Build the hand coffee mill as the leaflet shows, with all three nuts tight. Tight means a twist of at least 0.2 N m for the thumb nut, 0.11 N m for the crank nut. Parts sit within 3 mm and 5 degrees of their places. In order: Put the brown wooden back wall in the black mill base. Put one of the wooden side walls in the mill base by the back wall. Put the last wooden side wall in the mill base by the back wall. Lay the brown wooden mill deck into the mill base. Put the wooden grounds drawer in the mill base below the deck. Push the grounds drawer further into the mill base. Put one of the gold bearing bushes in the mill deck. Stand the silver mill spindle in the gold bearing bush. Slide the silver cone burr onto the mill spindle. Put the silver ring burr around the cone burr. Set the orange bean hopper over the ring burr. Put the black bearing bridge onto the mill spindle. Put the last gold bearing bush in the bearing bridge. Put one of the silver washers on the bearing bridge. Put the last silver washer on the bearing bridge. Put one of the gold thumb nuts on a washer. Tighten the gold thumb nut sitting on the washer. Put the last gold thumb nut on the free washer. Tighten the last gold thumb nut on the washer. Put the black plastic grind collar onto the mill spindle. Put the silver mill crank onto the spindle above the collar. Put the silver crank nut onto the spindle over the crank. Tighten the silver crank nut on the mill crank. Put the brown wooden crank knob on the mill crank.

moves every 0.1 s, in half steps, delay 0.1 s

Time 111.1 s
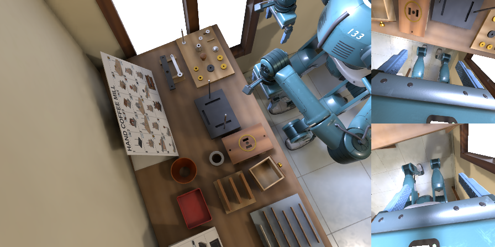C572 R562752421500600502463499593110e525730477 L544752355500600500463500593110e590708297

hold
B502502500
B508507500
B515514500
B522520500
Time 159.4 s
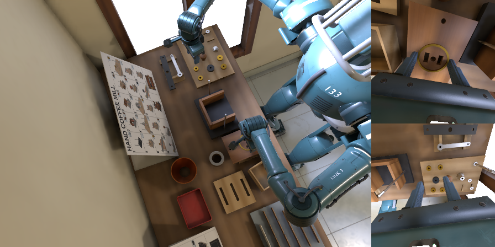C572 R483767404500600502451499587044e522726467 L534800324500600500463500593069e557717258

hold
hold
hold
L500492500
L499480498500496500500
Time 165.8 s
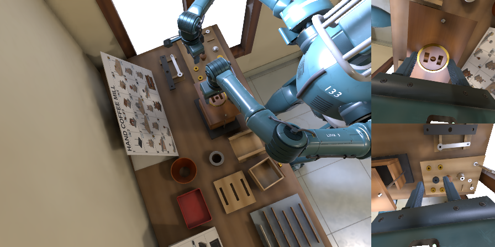C572 R483767404500600502451499587044e522726467 L505766358500600500408500462069e546695297

L500510500
L500508500
L500508500
L500510500
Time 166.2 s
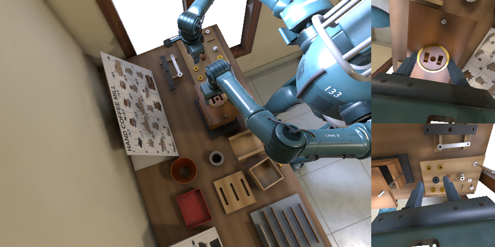C572 R483767404500600502451499587044e522726467 L505768358500600500408500461069e546697297

L500510500
L500510500
L500510500
L500512500
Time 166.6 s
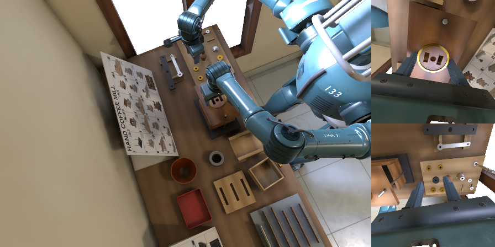C572 R483767404500600502451499587044e522726467 L505771358500600500408500461069e545698298

L502512499
L501510502
L498510501
L498510501
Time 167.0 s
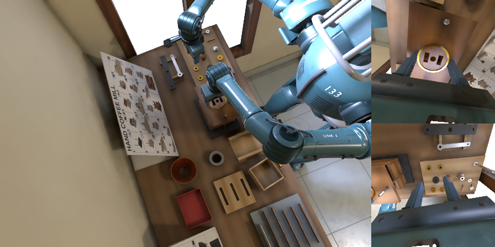C572 R483767404500600502451499587044e522726467 L506773358500600500408500462069e545699298

L498510501
L501510502
L500510500
L501510497
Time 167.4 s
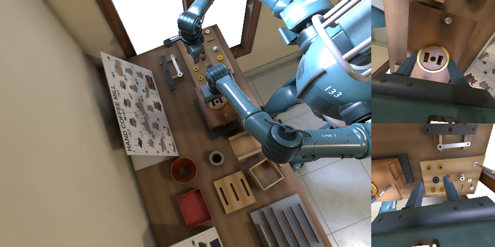C572 R483767404500600502451499587044e522726467 L505776359500600500408500462069e544700298

L501510497
L501510497
L500510500
L500510500
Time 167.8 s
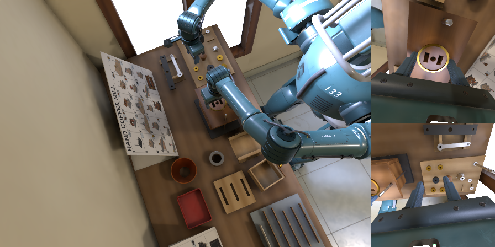C572 R483767404500600502451499587044e522726467 L505778358500600500408500462069e544701298

L500512500e500500504
L500512500
L500510500
L499510498
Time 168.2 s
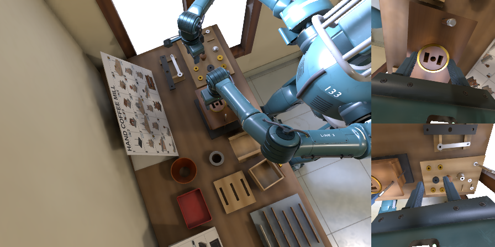C572 R483767404500600502451499587044e522726467 L505781358500600500408500461069e544702298

L497512499
L497512499
L499512498
L499512498
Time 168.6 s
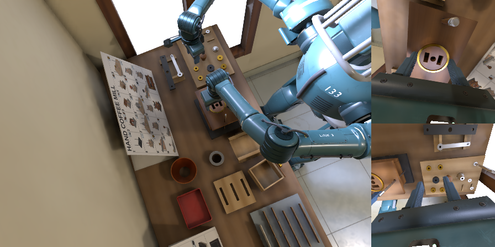C572 R483767404500600502451499587044e522726467 L505783358500600500408501462069e543704299

L502510499
L502510499
L502510499
L502510499
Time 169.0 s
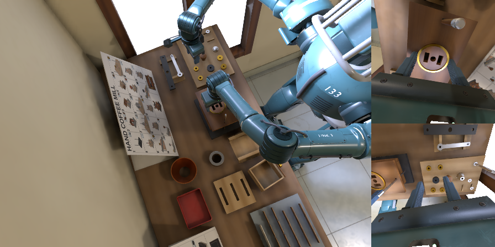C572 R483767404500600502451499587044e522726467 L505786358500600500408500461069e543705299

L503510501
L500510500
L500508500
L500500500
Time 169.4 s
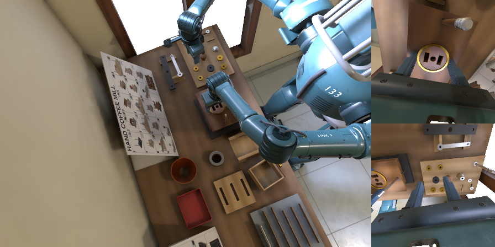C572 R483767404500600502451499587044e522726467 L506788358500600500408500462069e543706299

hold
hold
hold
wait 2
L500500500500500500515
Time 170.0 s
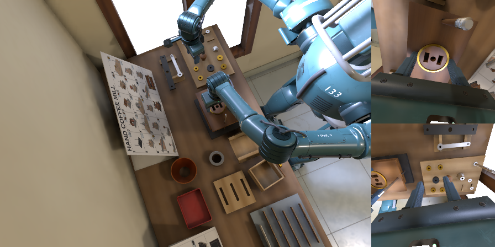C572 R483767404500600502451499587044e522726467 L506788358500600500408500462069e543706299

hold
hold
hold
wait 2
L500492500
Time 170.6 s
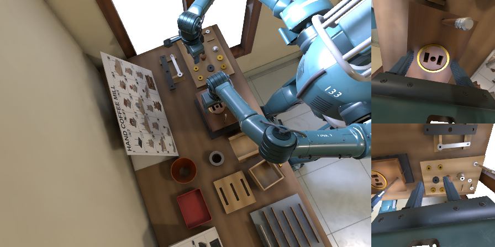C572 R483767404500600502451499587044e522726467 L506788358500600500408500462084e543706299

L500482500
L500470500
L500460500
L504448500500504500500
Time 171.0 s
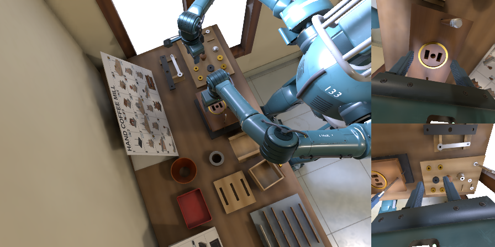C572 R483767404500600502451499587044e522726467 L506783358500600500408500461084e543704299

L513440499500510500500
L527436499500518500500
L537436497500524500505
L542448490499528498500
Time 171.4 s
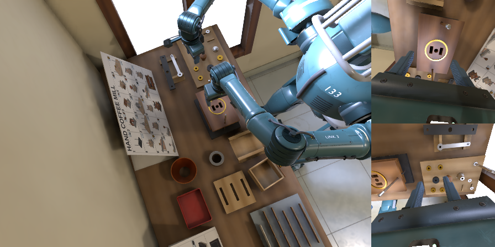C572 R483767404500600502451499587044e522726467 L510770358500600500404500471084e546697296

L542462481499530498500
L541480472500530500500
L542494465500532500503
L542498460499534498500
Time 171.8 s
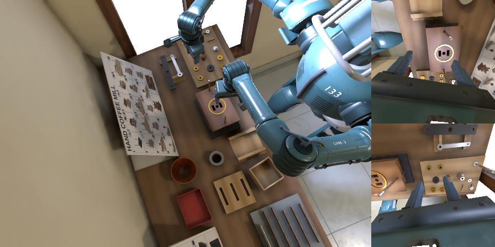C572 R483767404500600501451499587044e522726467 L519763353500600500400500493092e549691288

L542498460499534498504
L542498460500534500500
L542500460500534500503e523494455
L542502460499534498500
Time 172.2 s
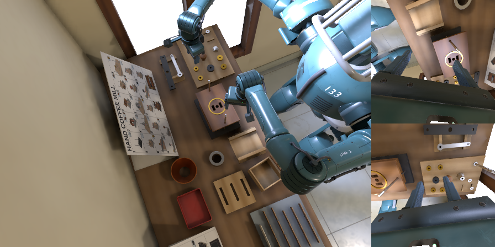C572 R483767404500600501451499587044e522726467 L528762344499600500402499519099e553691277

L542504457499532498500
L542510448499532498500
L543520438500534500505
L544530431500534500500
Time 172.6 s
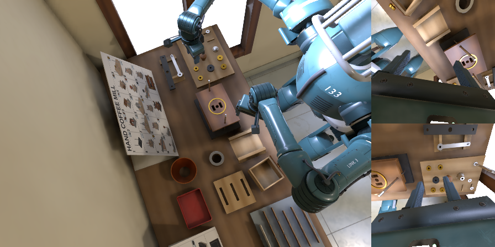C572 R483767404500600501451499587044e522726467 L537764334500600500410500543103e559691267

L542536428499534498500e545522433
L540538424499534498500e552524434
L540538424499532498504e559528434
L541536423500532500500e566530435
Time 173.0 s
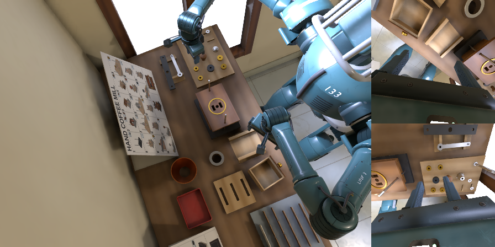C572 R483767404500600501451499587044e522726467 L546772318500600500424500565108e569696251

L538532425500534500500e570530441
L535532432499532498500
L531536441499530498500
L521540460498518501500
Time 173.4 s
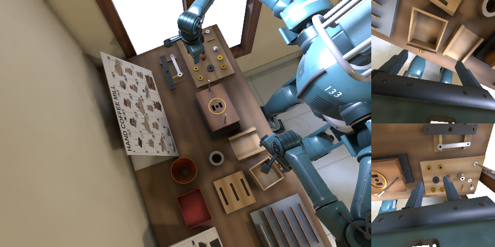C572 R483767404500600501451499587044e522726467 L554779302500600500442500582108e584703238

L513544479498506501500
L507542489
L504538491
L503528494
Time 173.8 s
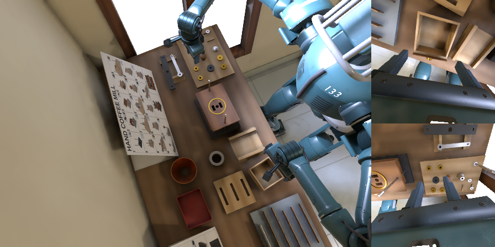C572 R483767404500600501451499587044e522726467 L557788298500600500447500585108e590710234

L501518497
L499508498
hold
hold
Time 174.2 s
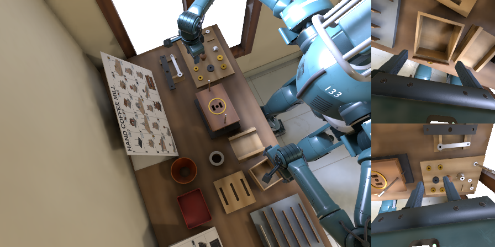C572 R483767404500600502451499587044e522726467 L557792297500600500447500585108e590712234

L500504500
L501510502
L503520501
L501528502502500499500e492508502
L500532500
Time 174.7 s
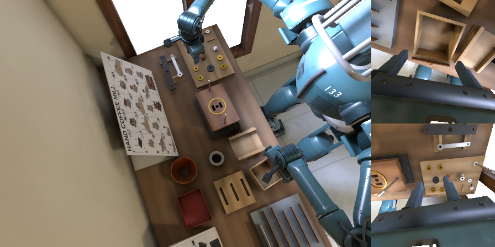C572 R483767404500600502451499587044e522726467 L557794297500600500447500585108e589714234

L500532500
L502530499
L500528500
L500520500
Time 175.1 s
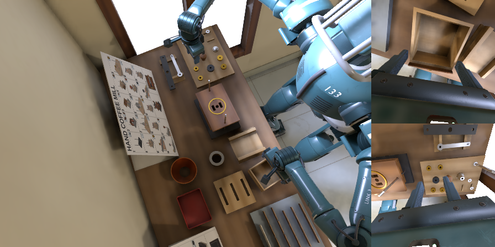C572 R483767404500600502451499587044e522726467 L557801297500600500447500585108e587717234

L500510500
L500504500
hold
hold
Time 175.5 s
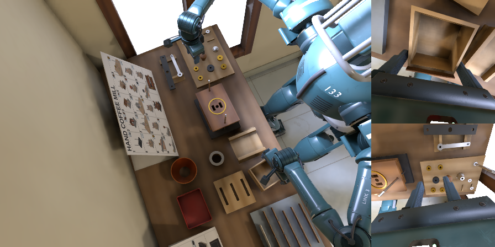C572 R483767404500600502451499587044e522726467 L557804297500600500447500585108e587718235

L500500500500500500472
hold
hold
hold
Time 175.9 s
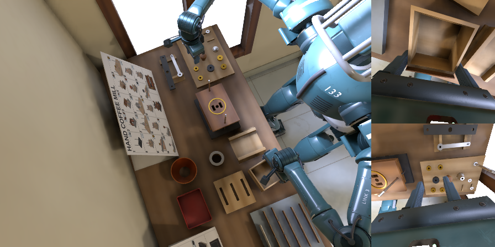C572 R483767404500600502451499587044e522726467 L557804297500600500447500585097e587718235

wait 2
L501494502
L501486502
L503474501
L504464502
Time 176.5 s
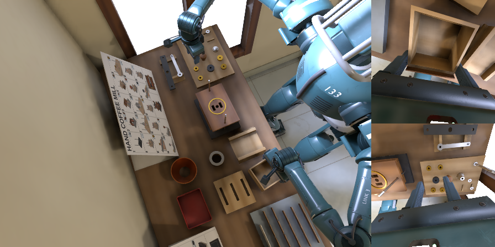C572 R483767404500600502451499587044e522726467 L557803297500600500447500585096e587718235

L505460509
L505462518499502498500
L500474541499506498500
L496486562500508500500e431486537
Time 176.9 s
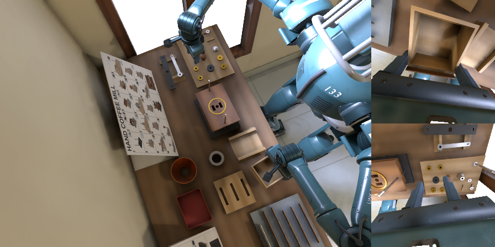C572 R483767404500600502451499587044e522726467 L558795299501600500447500585096e587714235

L493494573500508500500e419490548
L494496577500508500500
L493496580501508502500
L488494580501508502500
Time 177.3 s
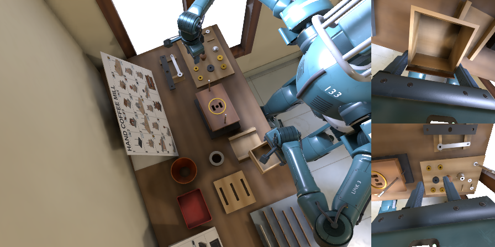C572 R483767404500600502451498587044e522726467 L557793314501600499453501588096e571712245

L486496577502506499500
L484500576502506499500
L477502577
L476502578501504502500e452504578
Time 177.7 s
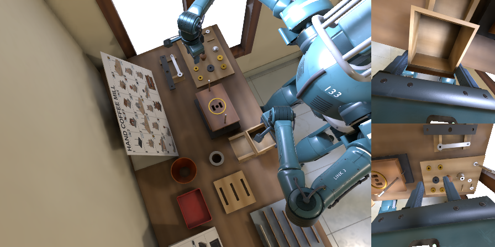C572 R483767404500600502451498587044e522726467 L554792332501600500457501590096e556714260

L474504579501504502500
L474504579500504500500
L476506578500504500500
L478508575501504502500
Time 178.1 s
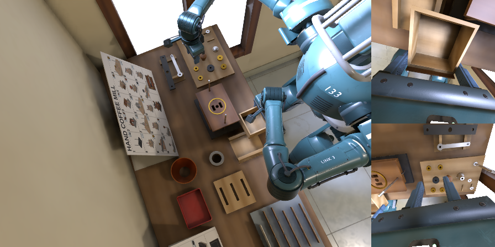C572 R483767404500600502451498587044e522726467 L549793349501600500460501592096e546716277

L478508566
L477508557
L476510551
L474510547500502500500
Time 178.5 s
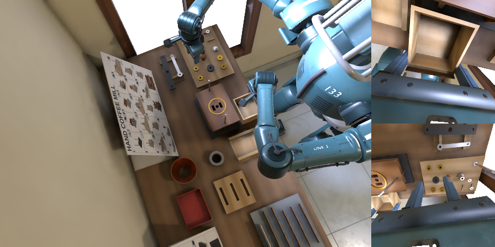C572 R483767404500600502451498587044e522726467 L544795364501600500461501592096e542719292

L475510537
L481512527
L488512511
L492508502
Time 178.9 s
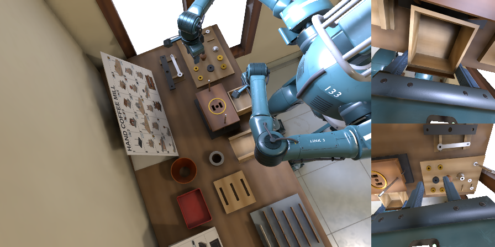C572 R483767404500600502451499587044e522726467 L539798372501600499462501593096e541722300

L497504499
hold
hold
hold
hold
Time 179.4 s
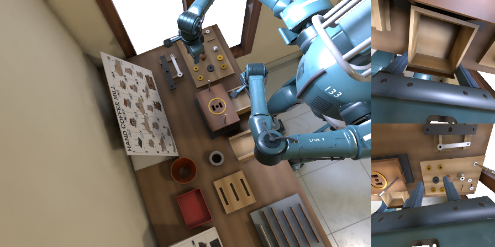C572 R483767404500600502451499587044e522726467 L538799372501600500462500593096e541722300

L497500499
L496500498
L493500495
L490498494
L487498494
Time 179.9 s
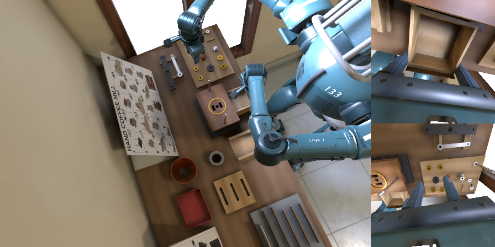C572 R483767404500600502451499587044e522726467 L537799372501600500462501593096e541722300

L487498494501498502500
L490500494
L490500494500500500500
L488502495
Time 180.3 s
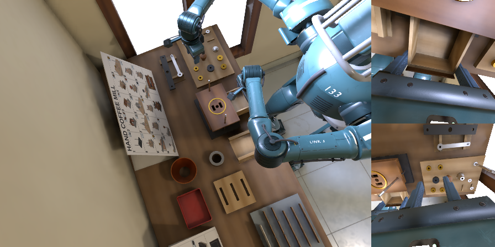C572 R483767404500600502451499587044e522726467 L535799371500600500461500592096e541722299

L488502495
L490500494
L491498496
L489498497
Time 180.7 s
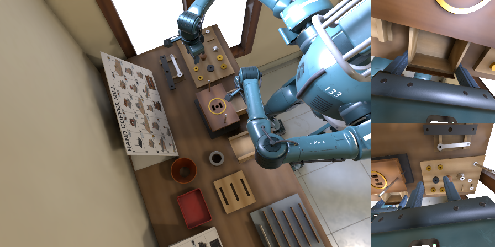C572 R483767404500600502451499587044e522726467 L532799369501600500462500592096e541723298

L489498497
L490500494
L490500494
L491500496
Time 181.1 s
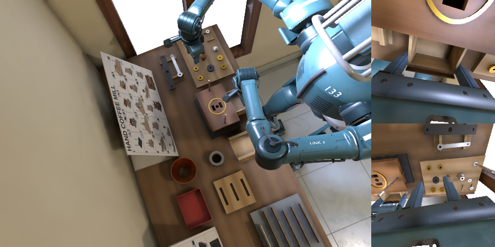C572 R483767404500600502451499587044e522726467 L530799369501600500462500592096e541723297

L491500496
L491500496
L488500495
L489500497
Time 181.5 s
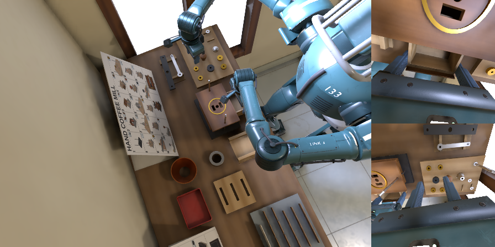C572 R483767404500600502451499587044e522726467 L528799368501600500462500592096e541723297

L489500497
L491498496
L490498494
L490498494
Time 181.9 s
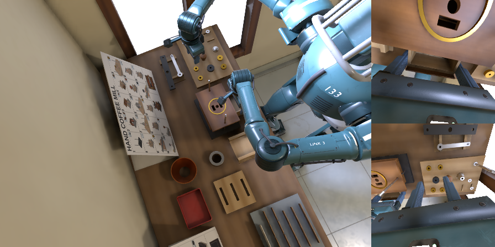C572 R483767404500600502451499587044e522726467 L525799367501600500462500592096e541723296

L491498496
L489500497
L489502497
L492504498
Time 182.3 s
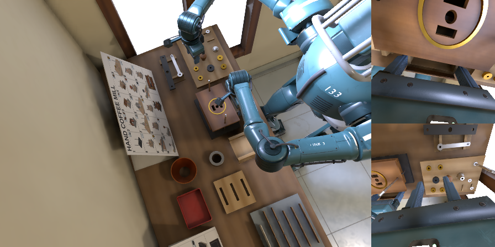C572 R483767404500600502451499587044e522726467 L523799366501600500462500592096e542723296

L494502497
L496502498
hold
hold
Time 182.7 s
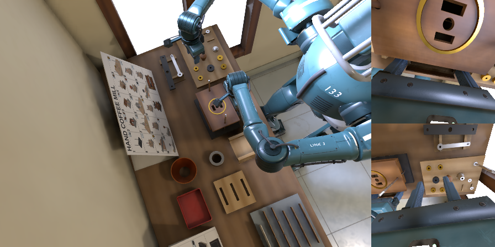C572 R483767404500600502451499587044e522726467 L522799365500600500462500592096e542723295

L500502500500500500514
L500502500500500500513
hold
hold
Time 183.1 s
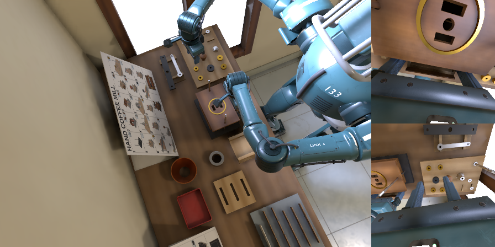C572 R483767404500600502451499587044e522726467 L522799365500600500462500592109e542723295

L500500500
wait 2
L504502502
L509502504
L516504507
L521506509
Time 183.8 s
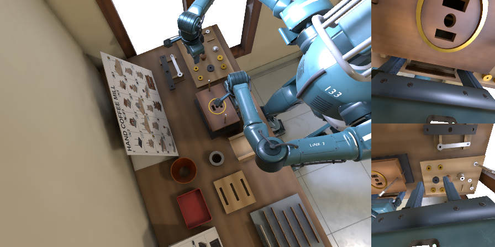C572 R483767404500600502451499587044e522726467 L523800366500600500462500592109e542724296

L527506510
L527504510500500500489
L524504509
L518504508500500500474
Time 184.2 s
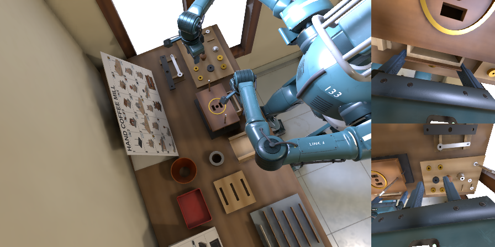C572 R483767404500600502451499587044e522726467 L528801368500600500462500592104e541724297

L515504505
L512504505500500500477
L510504506
L510504506500500500481
